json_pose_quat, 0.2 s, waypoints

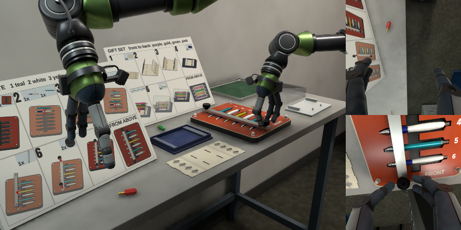R 330 220 61, 1 -5 -100, 12 -99 6, 36, tips 0 -27 145, 12 26 146, -12 27 147. L 224 843 186, -1 0 -100, -100 2 1, 126, tips 0 75 145, 12 -74 147, -12 -74 147. Base. Camera -320 1050 449, 76 -55 -34, -58 -81 -1
{"right": {"position": [0.330, 0.220, 0.061], "rotation": [0.028, 0.998, 0.058, 0.001], "gripper": 0.036, "thumb": [0.000, -0.027, 0.145], "index": [0.012, 0.026, 0.146], "middle": [-0.012, 0.027, 0.147]}, "left": {"position": [0.224, 0.843, 0.186], "rotation": [0.002, 0.702, -0.713, -0.002], "gripper": 0.126, "thumb": [0.000, 0.075, 0.145], "index": [0.012, -0.074, 0.147], "middle": [-0.012, -0.074, 0.147]}, "base": [0.000, 0.000, 0.000]}

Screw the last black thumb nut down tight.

{"right": {"position": [0.329, 0.220, 0.062], "rotation": [0.020, 0.935, 0.354, 0.009], "gripper": 0.037}}
